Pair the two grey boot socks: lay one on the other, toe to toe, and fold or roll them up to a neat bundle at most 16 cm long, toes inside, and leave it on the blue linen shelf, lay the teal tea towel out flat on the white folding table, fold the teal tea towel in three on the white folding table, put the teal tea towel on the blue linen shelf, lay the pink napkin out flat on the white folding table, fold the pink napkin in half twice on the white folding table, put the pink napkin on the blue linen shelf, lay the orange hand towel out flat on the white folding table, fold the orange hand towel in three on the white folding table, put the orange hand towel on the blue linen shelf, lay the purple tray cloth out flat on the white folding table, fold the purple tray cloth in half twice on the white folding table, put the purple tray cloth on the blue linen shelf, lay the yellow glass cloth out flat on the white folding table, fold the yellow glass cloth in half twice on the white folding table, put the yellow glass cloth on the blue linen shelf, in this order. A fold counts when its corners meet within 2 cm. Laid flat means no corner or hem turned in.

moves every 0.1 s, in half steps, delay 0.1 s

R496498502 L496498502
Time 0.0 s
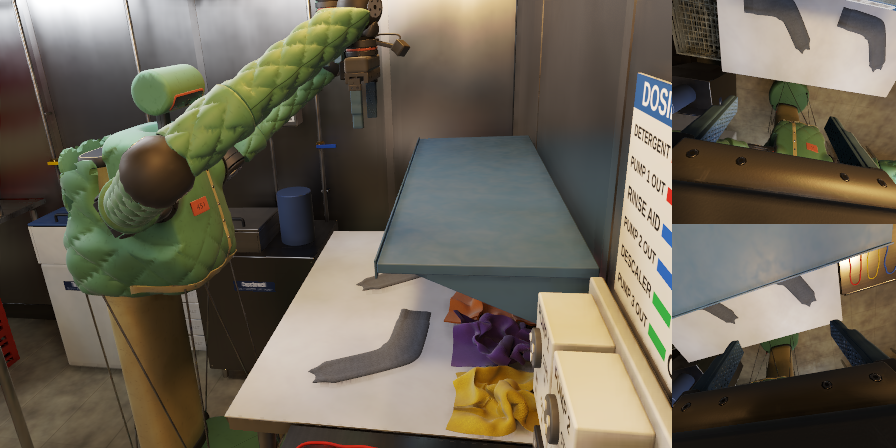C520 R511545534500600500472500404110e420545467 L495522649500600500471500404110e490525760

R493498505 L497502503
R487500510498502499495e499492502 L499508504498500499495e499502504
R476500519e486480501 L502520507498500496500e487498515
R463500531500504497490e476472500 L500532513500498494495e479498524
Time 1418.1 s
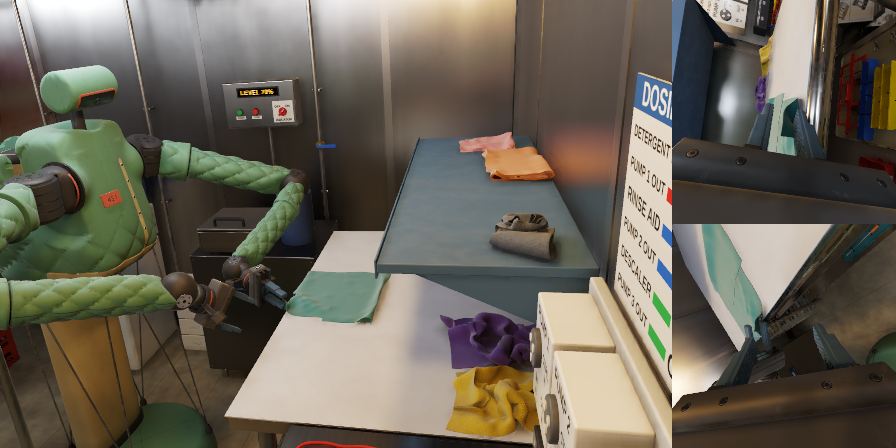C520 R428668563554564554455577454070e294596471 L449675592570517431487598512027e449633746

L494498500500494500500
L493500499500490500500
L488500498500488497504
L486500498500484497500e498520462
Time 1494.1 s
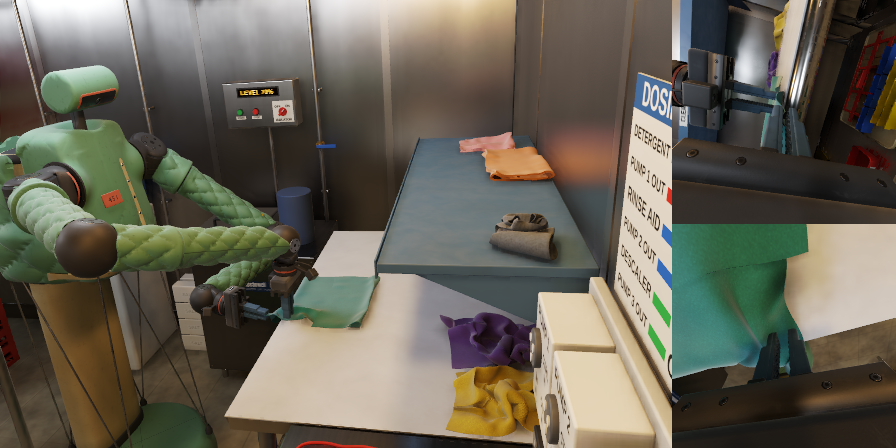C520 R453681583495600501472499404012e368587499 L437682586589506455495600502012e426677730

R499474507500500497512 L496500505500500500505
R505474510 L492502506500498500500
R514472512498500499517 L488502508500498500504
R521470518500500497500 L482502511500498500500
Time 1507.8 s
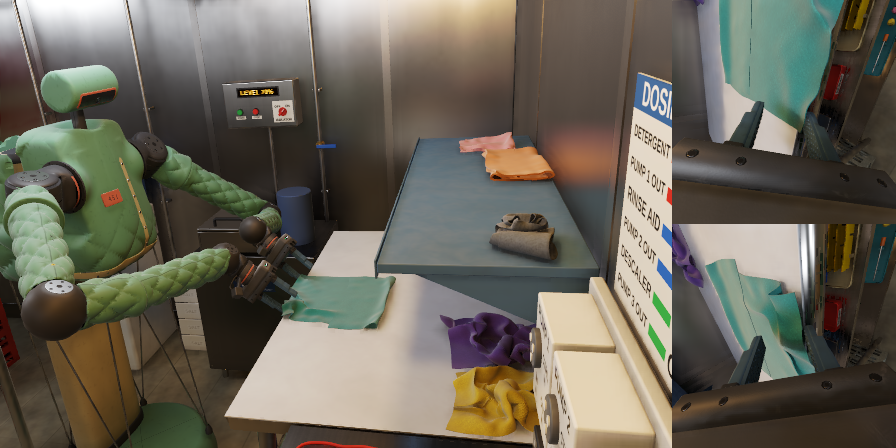C520 R454676592576565494436576506050e350615489 L463677639573562471442579522050e415673777

R493492502498500499493e506492500 L495492503500500500493
R494494500 L495496503e506496500
R494498500500500500494 L496500502500500500494
R494504500 L497502503
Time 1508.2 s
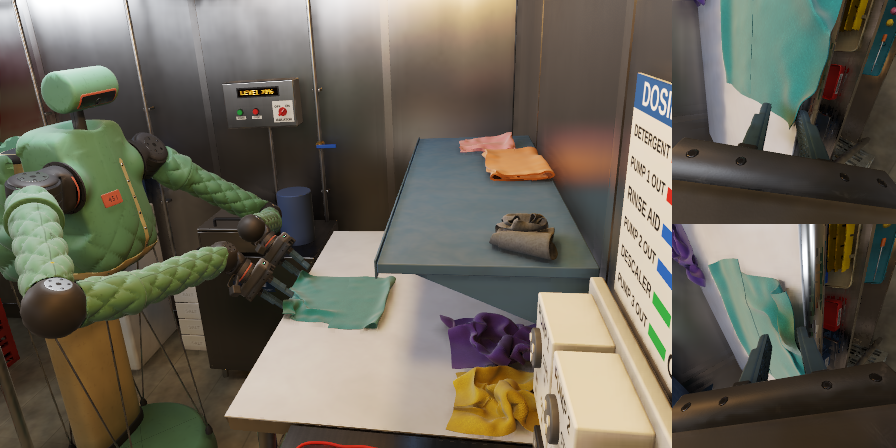C520 R453675592576564493436577505033e350614489 L462676639573562471442578522033e415672777

R496506502500500500493 L497504503500500500493
R497504503 L496504502
R496504505500500500489 L496506502500500500489
R493506502 L495508503
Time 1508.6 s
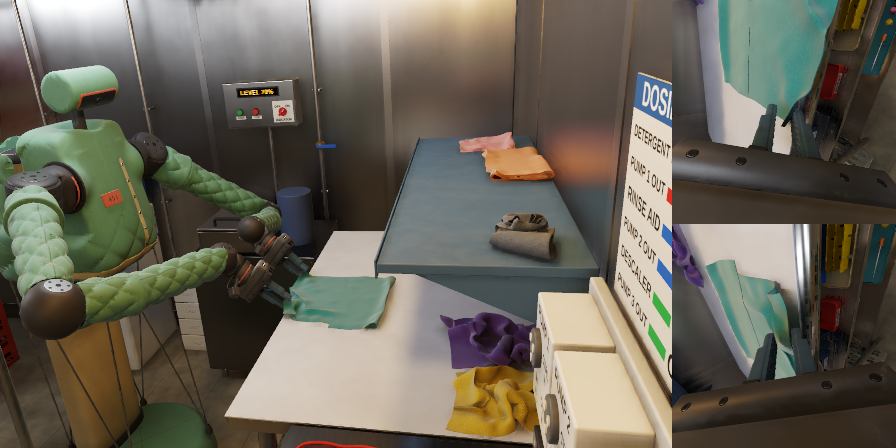C520 R452676592576564494436576505020e349615489 L461677640573562471442578522020e415672777

R492508501500500500492 L493508505500500500495
R492506501 L492506503
R492504503 L492504503
R493502502
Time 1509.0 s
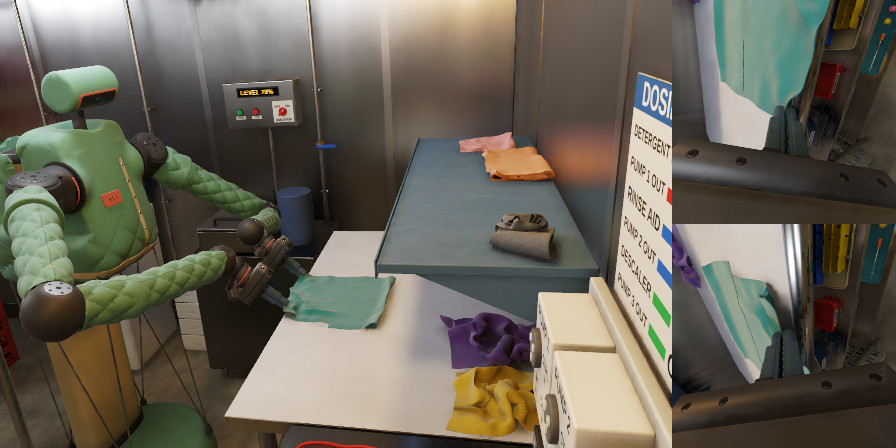C520 R451678592576565494436576505002e349616489 L460679640573562471442578522002e414673778

hold
hold
R499498502
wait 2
R498488499 L499488502
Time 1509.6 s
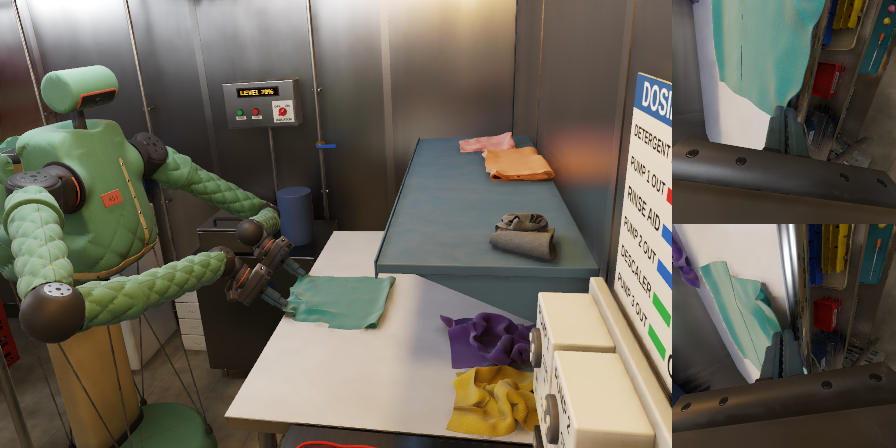C520 R450679592576565494436576505002e349617489 L460680640573562471442578522002e414673778

R498478499 L500476500
R500466500 L502464501502500501500
R500456500 L503454503
R501448498498498499500 L505446504500498503500
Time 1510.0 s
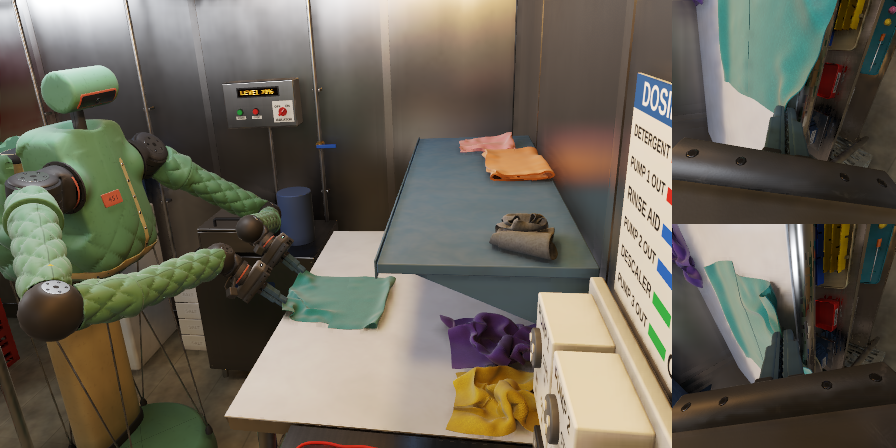C520 R450675592576565494436576505002e348615488 L460676640573563472442578522002e415672778

R501444498e503470497 L506444502502498504500
R503446497500500500500 L508446499
R505446497 L510446498
R508446497 L511444499500500503500
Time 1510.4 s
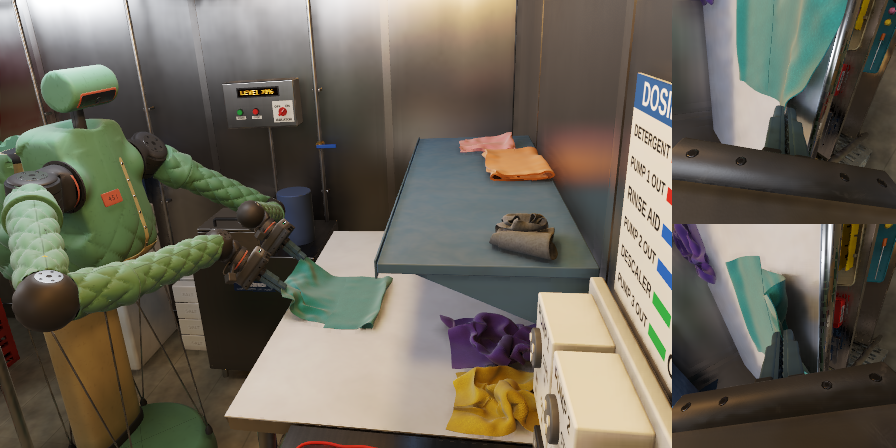C520 R451664591576564494436577505002e348608487 L462664641572564473440577523002e420667775

R512442495e507466498 L514440499
R515440495500500503500 L517440499
R518438494 L518438497502500501500
R518440494500500503500 L518440497
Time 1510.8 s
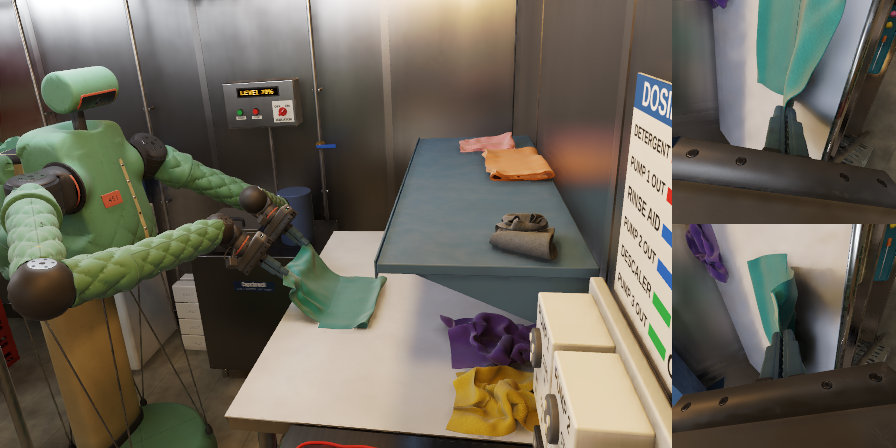C520 R454653590576565494435576505002e348601486 L466652640571565473439576523002e426664771

R518444491 L517444496
R519450490e509470505 L517450496500500503500
R518458491499500502500 L514460496
R511468496 L510470498
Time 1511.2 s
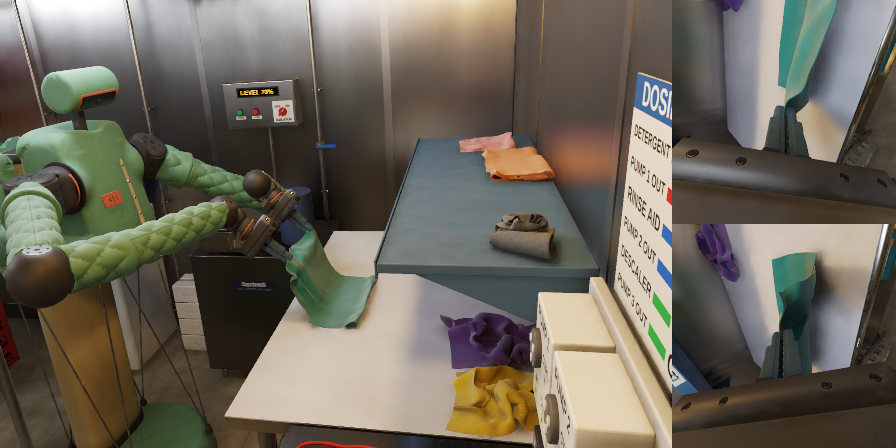C520 R459641588575566494434575505002e349594486 L470641639570567473438575524002e431658767

R506478500 L506480500
R503486500
hold
hold
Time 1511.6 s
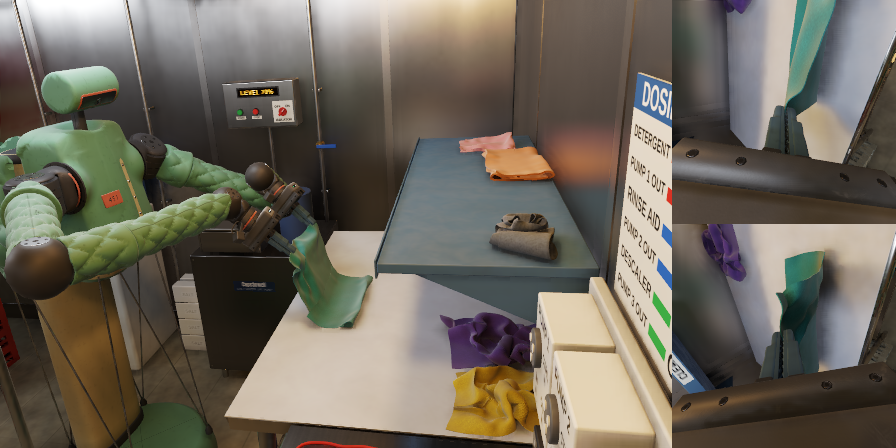C520 R461637587574567494433575505002e350591486 L472637638569567473437574524002e433656765

hold
hold
hold
R499498502
hold
R497498503
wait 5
R503490500502500501500 L503488503
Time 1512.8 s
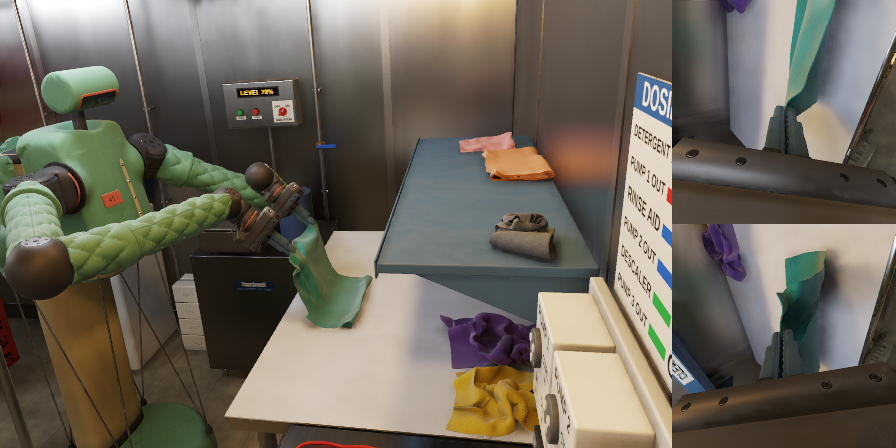C520 R461637587574567494434575505002e350591487 L472637638569567473437574524002e433656765

R508482497 L509478502
R515468495 L515468497
R521458494 L522460495502500501500
R526450491 L526450494
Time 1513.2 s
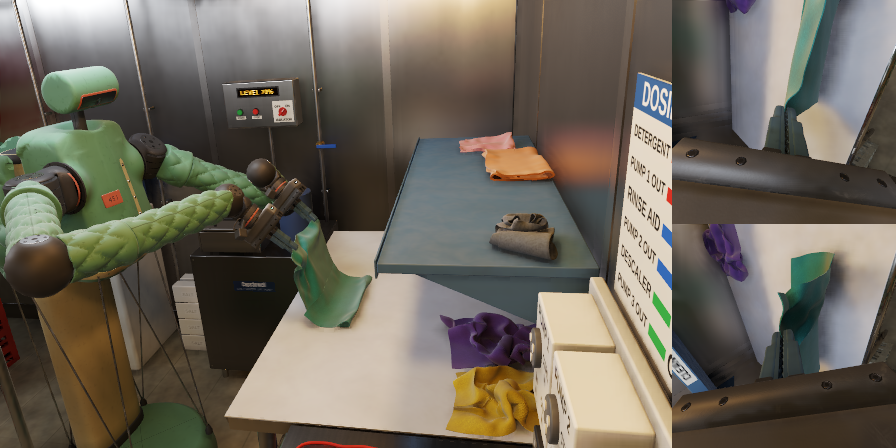C520 R463634586574567494433574505002e350590487 L474633638569567473437574524002e435654764

R530444489500500503500 L528444492
R531442492e518470510 L529444493500500503500
R531440495 L531444498
R527442496 L531444498
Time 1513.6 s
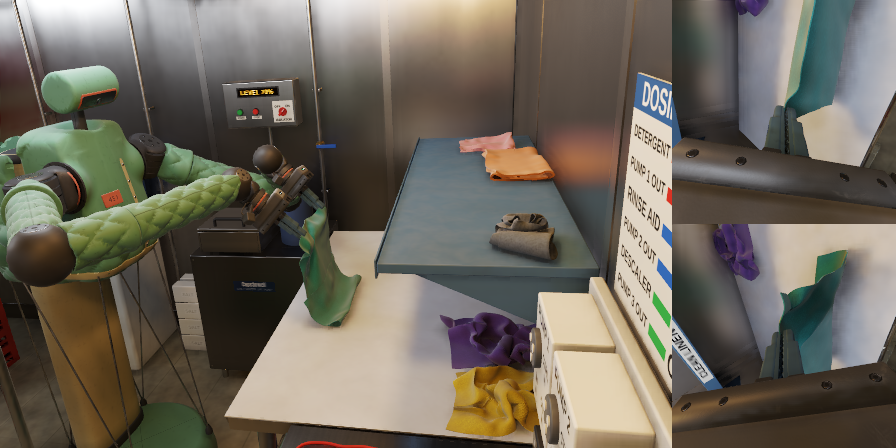C520 R470623584573568495432573505002e352584488 L480623636568568474436573524002e439647760

R524450494 L527450496
R526442491500500500500 L528442495
R528440489500502503500e517470514 L528440492502500501500
R528444489 L526442491
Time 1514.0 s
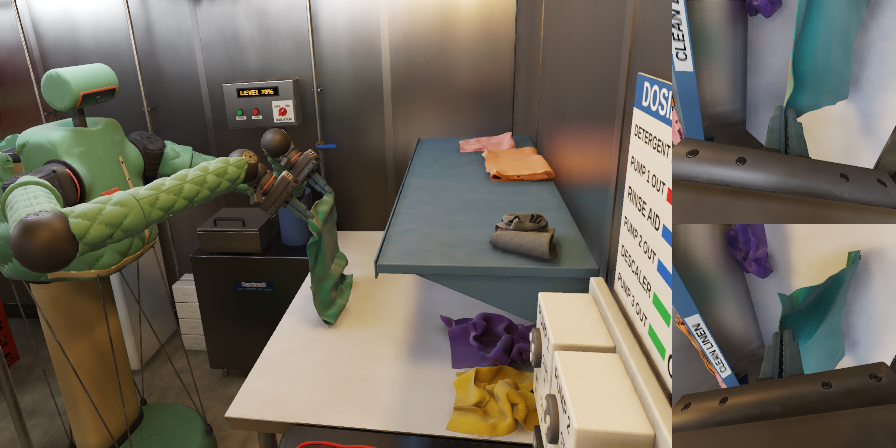C520 R476611582573568495432573505002e354579489 L487611635568569474436573524002e443640756

R529442491 L525442492
R524444494 L525444495
R517452496500500500500 L521454497
R511464499 L514464499
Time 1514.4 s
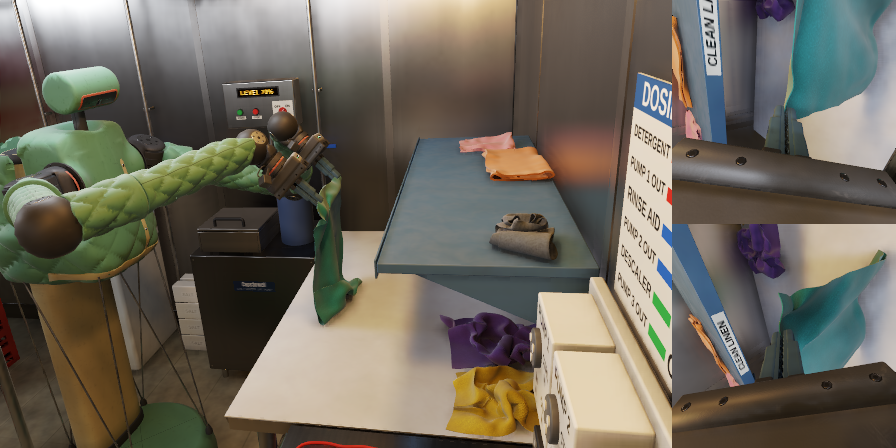C520 R482600580572569494431572506002e356572492 L493600633567569474435572525002e448633750

R507476501 L506476500
L502486501
hold
hold
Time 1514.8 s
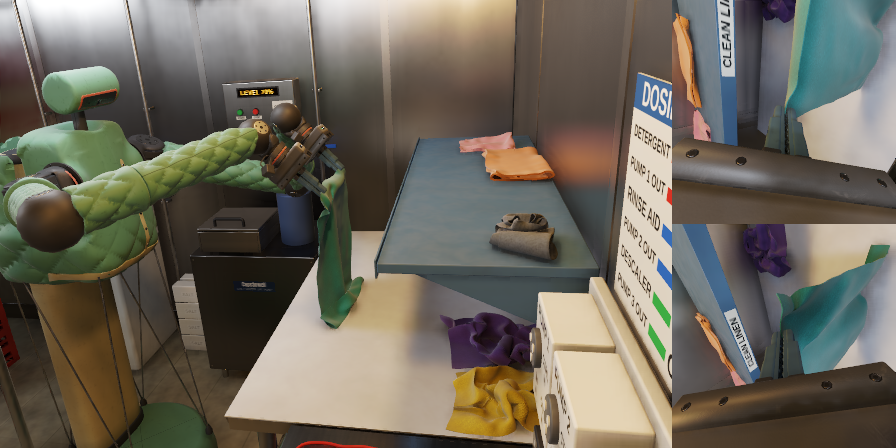C520 R485595579572569494431572506002e357570493 L496594633568569474436572525002e450630748

L497498500500500503500
hold
L497496503
L497496503
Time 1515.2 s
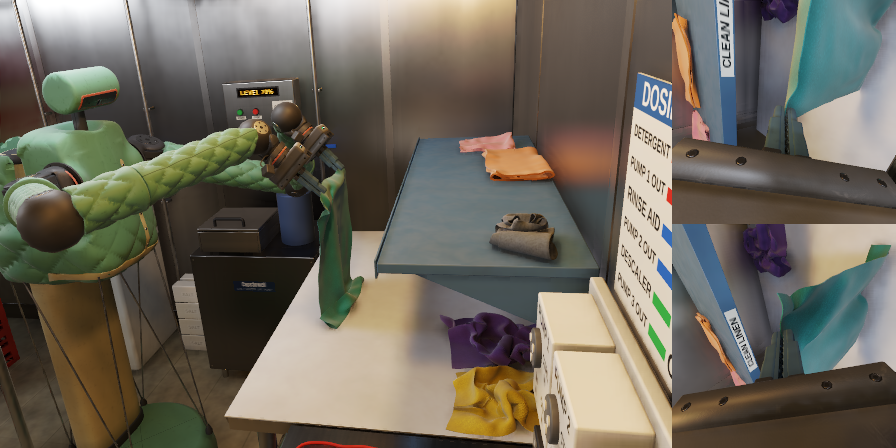C520 R484595579572569494431572506002e357570493 L496594632567570474435572525002e450630747

hold
hold
R497494503 L497496503
hold
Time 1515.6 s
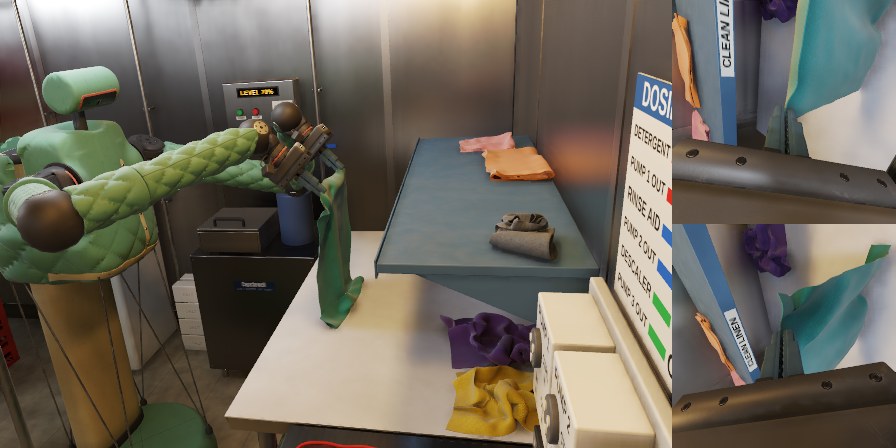C520 R484595579572569494431572506002e357570493 L496594633567570474435572525002e450630747

hold
hold
hold
R499492502e509498505 L497492503e498496499
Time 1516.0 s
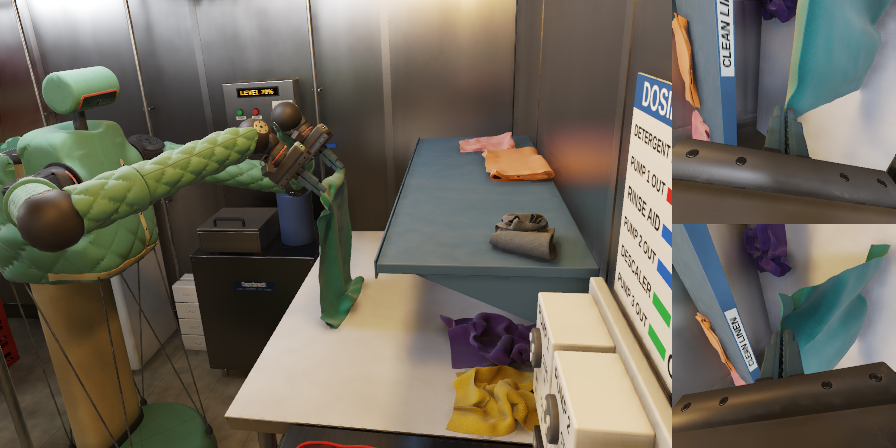C520 R484595579572569494431572506002e357570493 L496594633567570474435572525002e450630747

R499482502e509488505 L497482503e498486499
R496468502e509476505 L497468503e498474499
R495456503e509470505 L496456502e500466494
R497444503e510462506 L496446502e501458493
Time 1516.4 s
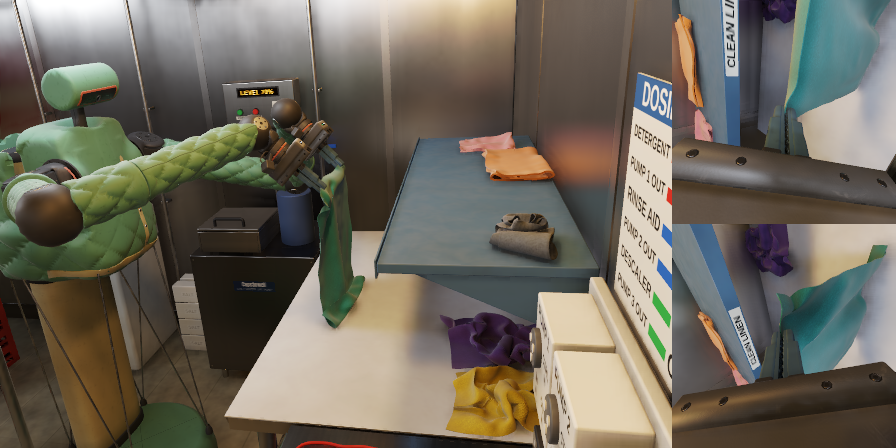C520 R485591579572569494431572506002e357566493 L496591633567570474435572525002e450626748

R499446502e510462506 L499446502e501456493
R499452502e510464506 L499452502e500460494
R499454502e510464506 L499454502e498462496
R497452503e510462506 L497452503e500460497
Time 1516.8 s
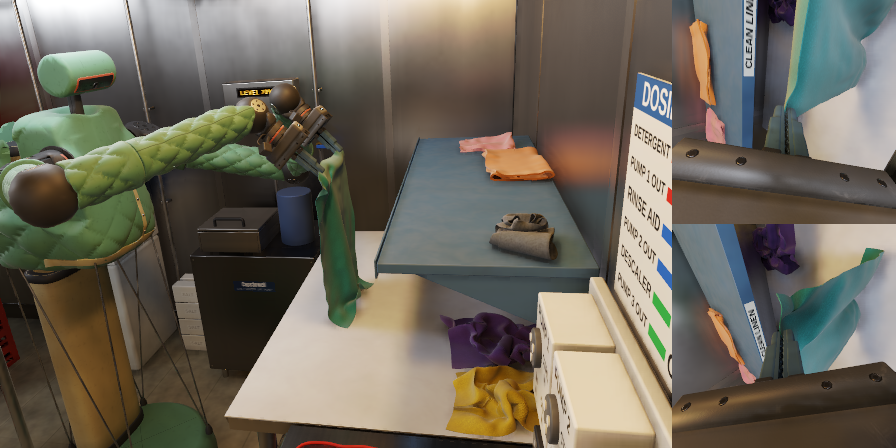C520 R484581579572569494431572506002e357557493 L496580633567570474435572525002e450616747

R497454503e510464506 L497454503e501462496
R497458503e510470506 L496458502e500468494
R497460503e512470505 L497460500e498468496
R496456502e512466505 L499458502e498464496
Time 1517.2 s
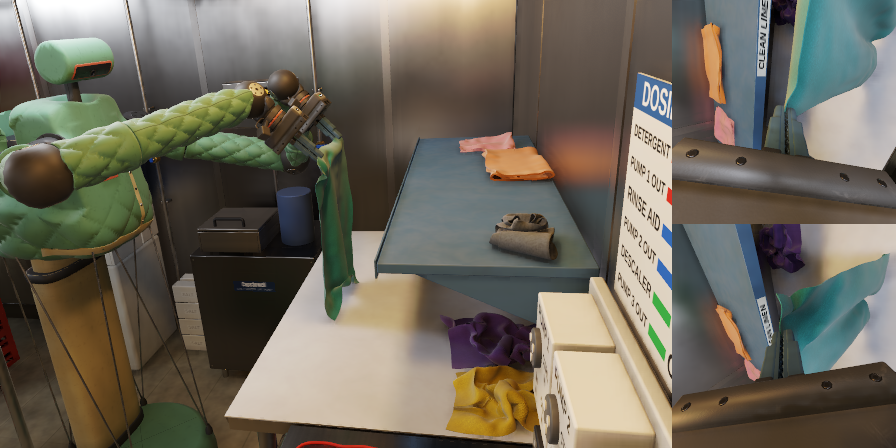C520 R485571579572569494431572506002e357548493 L496571633567570474435572525002e450607747

R497452500e509462505 L497454503e500460497
R497458503e510468506 L497456503e500464497
R497464503e512472505 L497462503e498468496
R497474503e512476505 L497474503e496476499
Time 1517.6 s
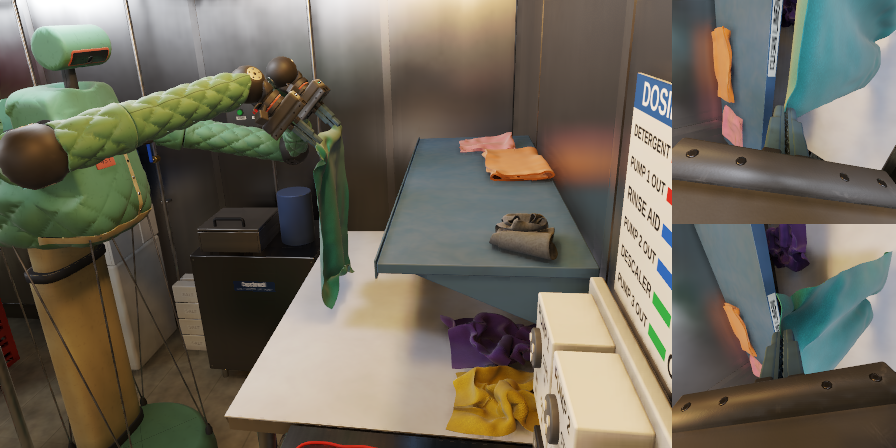C520 R484563579572569494431572506002e357539493 L496562633567570474435572525002e450598748

R499486502
hold
hold
hold
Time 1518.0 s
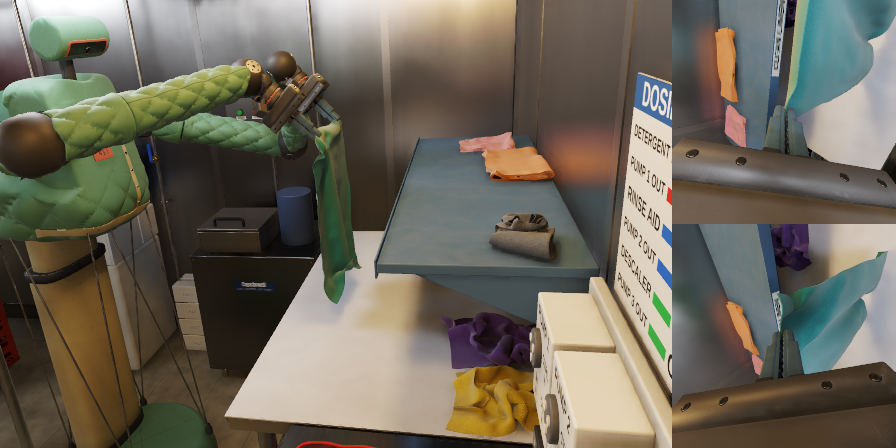C520 R484560579572569494431572506002e357535493 L496560633567570474435572525002e449595748

hold
R495496503 L496494502
hold
hold
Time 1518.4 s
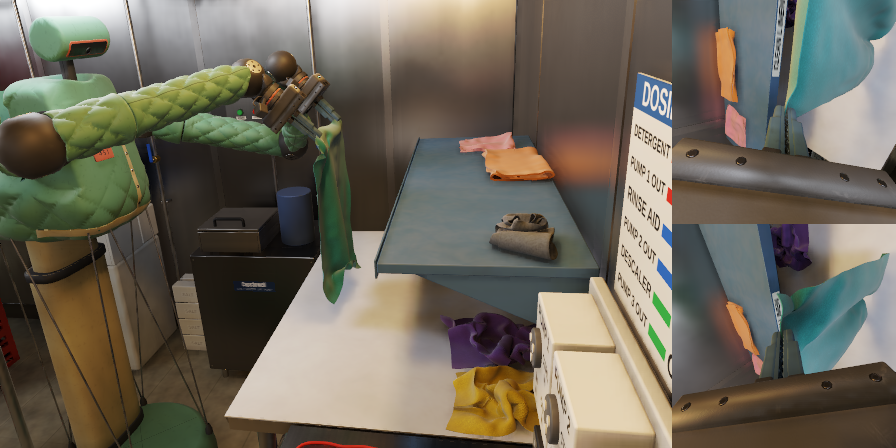C520 R485560579572569494431572506002e357535493 L496559633567570474435572525002e450594748

hold
hold
hold
hold
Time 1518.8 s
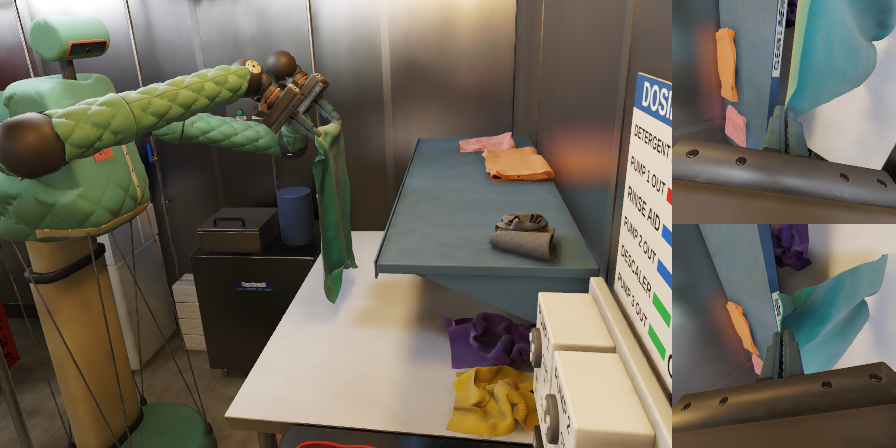C520 R484560579572569494431572506002e357535493 L496559633567570474435572525002e450594748

hold
hold
R503496500 L502494501
R508494499 L508494499
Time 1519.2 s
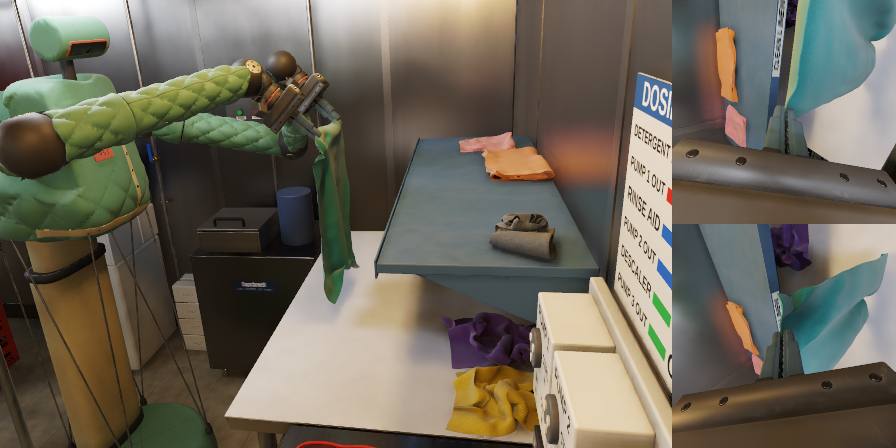C520 R484560579572569494431572506002e357535493 L496559633567570474435572525002e450594748

R517494496 L520492496
R525492492 L528492492
R533490492 L533490492498500499500
R536488491499498502500 L535492493
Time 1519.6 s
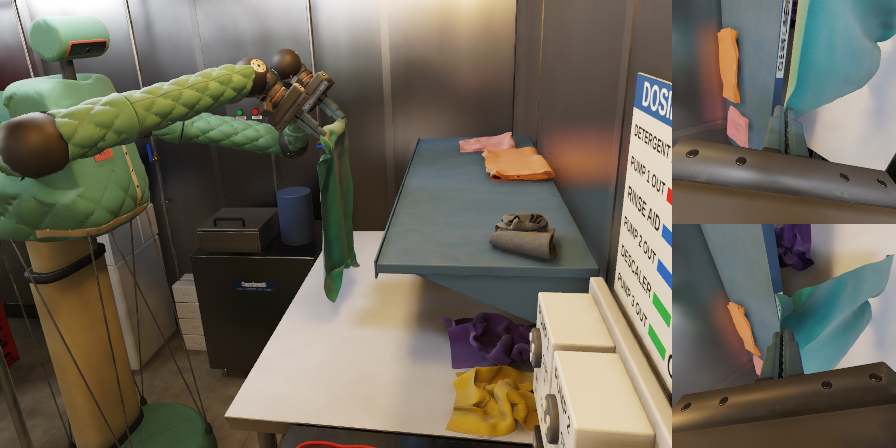C520 R488559578572569494431572506002e359535494 L500558631567570474435571525002e450593746

R538488490 L535492493
R535490490 L535490490
R529492491 L531488492
R528494489 L528488492
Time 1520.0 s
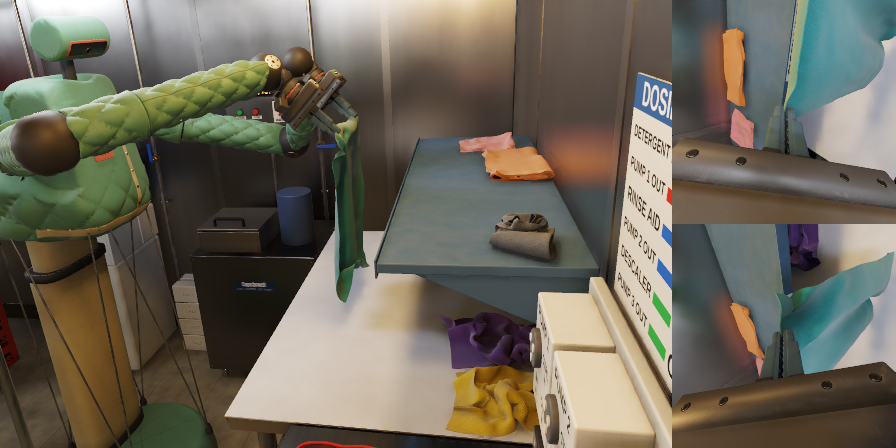C520 R497558575571570495430571505002e362535496 L509557629567570474435572525002e451591744

R525496490 L525492492
R522498493 L524498494
R521498494e523504517 L520502496
R521500494 L521504497
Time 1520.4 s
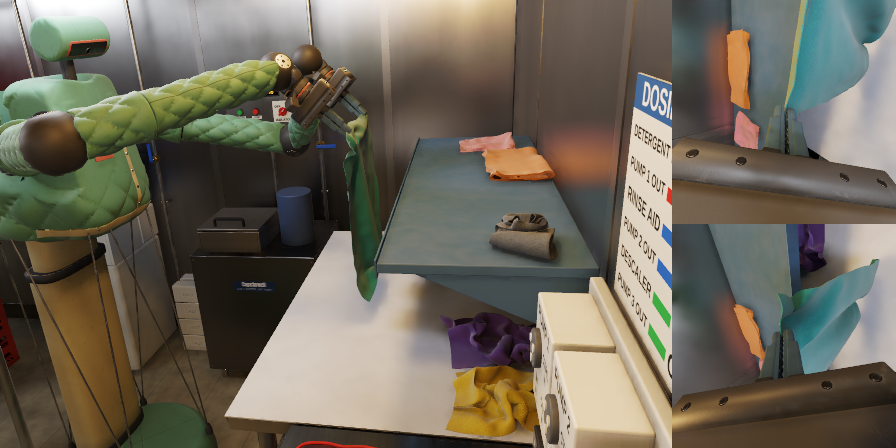C520 R503558573571570495430571505002e365535498 L515556627567570474435572525002e452590741

R518502494 L520504496
R518504494 L518504497
R515506495 L515506497
R510506498 L513506498
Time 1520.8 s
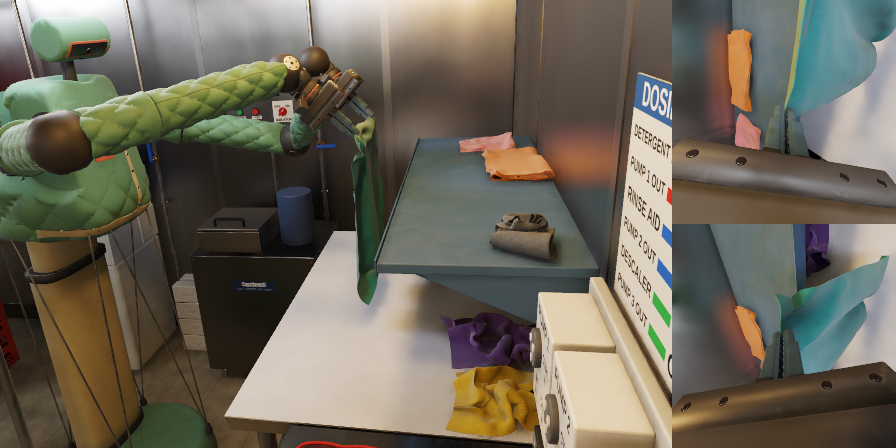C520 R508559571571570495430571505002e367535500 L520558626567570474435572525002e452590740

R506506500 L508504499
R503504500 L503506500
R499506502 L497508500
R495510503 L495512503
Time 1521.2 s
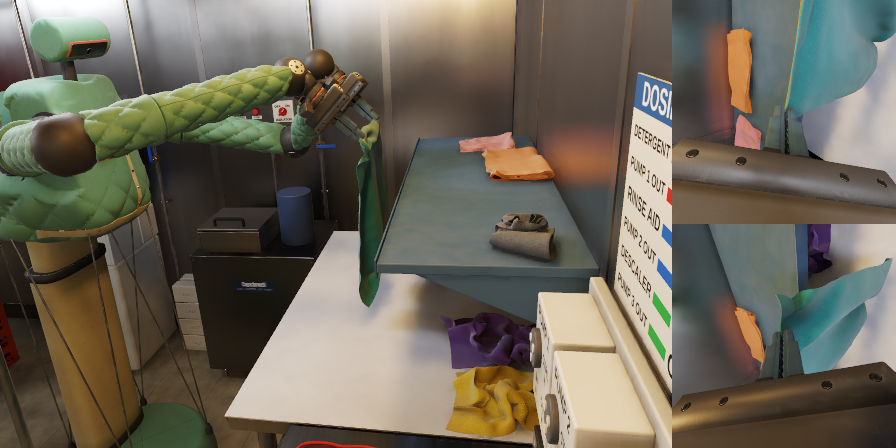C520 R510561570571570495430571505002e368537500 L522560625567569474435572524002e452591740

R490514505 L490516505
R488518505 L488518505
R484520507 L488518505500498500500
R484518507 L485518505
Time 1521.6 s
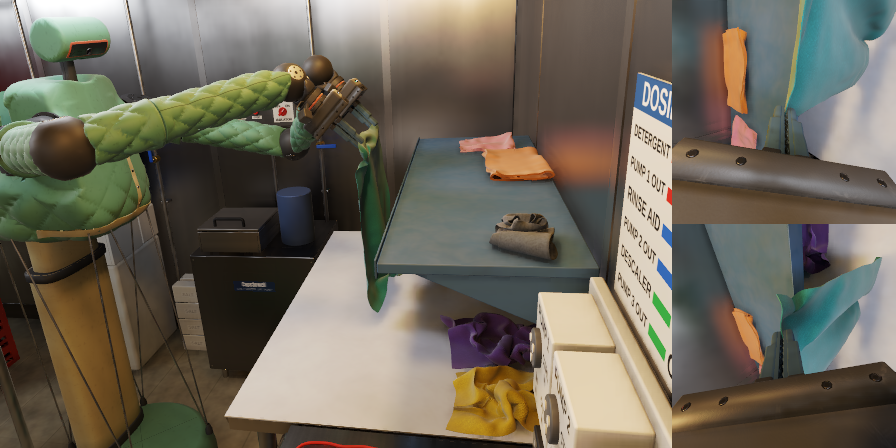C520 R509564571571570495430572505002e367538499 L521564625567569474435572525002e451593741

R484518507 L482520506
R484520507 L481520507
R479520509 L477520509
R472516511 L471518509
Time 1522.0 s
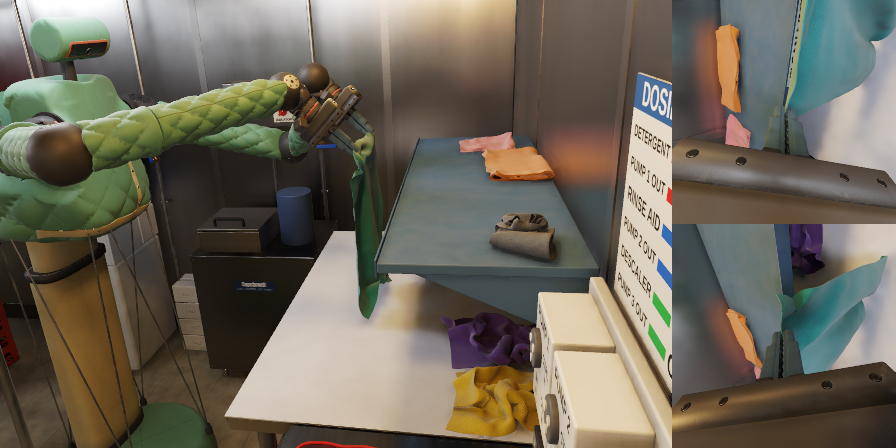C520 R506569572571570495430572505002e366541498 L518569626567569474435572524002e450597743

R464514514e498506499 L467518511
R457512516 L460516513
R453510518 L457512513
R452514517 L454510514
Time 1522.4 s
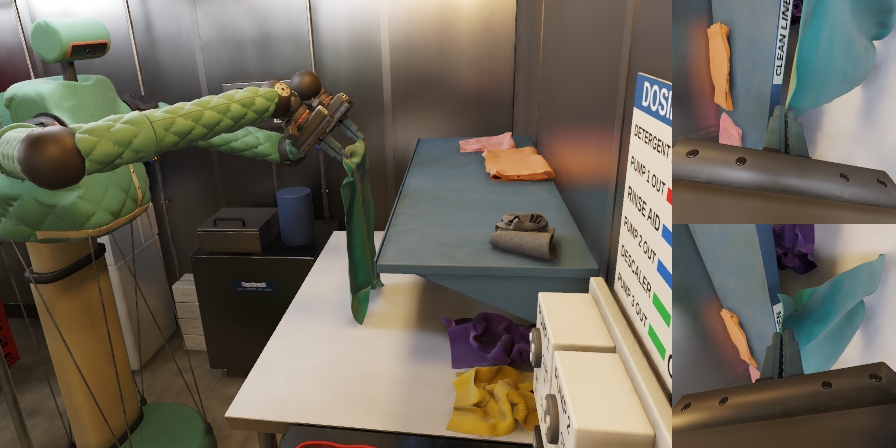C520 R499573574571570494430572505002e363541496 L511574628567569474435572524002e448601747

R453516515 L454512514
R456516512 L456514515
R456516512 L456514515
R457514513 L456516515
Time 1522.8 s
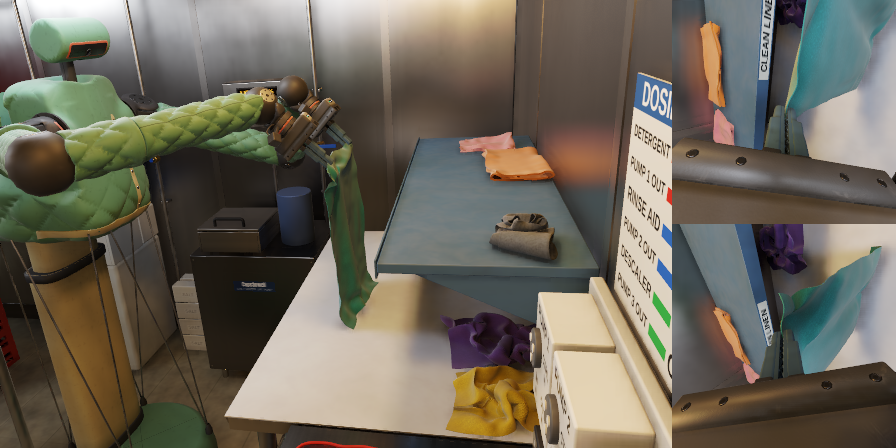C520 R489577577571570495430572505002e359543493 L501577631567569474435572524002e446604751

R459510515 L456514515
R459510515 L456512515502500501500
R456510515e497506497 L456510515
R456510515500500503500 L456510518
